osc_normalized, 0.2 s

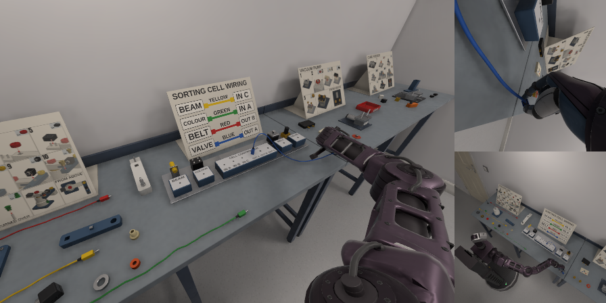R 387 -733 47, -38 -59 -71, 84 -54 0, 0, tips 9 31 104, 21 47 106, 5 37 57, -8 34 51, -17 33 46. Base. Head -30 38. Camera 125 -47 504, 68 -40 -62, -51 -86 0

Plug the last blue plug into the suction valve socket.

[-0.006, -0.003, 0.056, 0.000, 0.000, 0.000, 1.00, 0.012, 0.003, -0.004, 0.002, -0.007, -0.005, 0.000, 0.000, -0.010, 0.000, 0.000, -0.006, -0.003, 0.000, -0.008, 0.000, 0.000, 0.000, 0.000, 0.000]
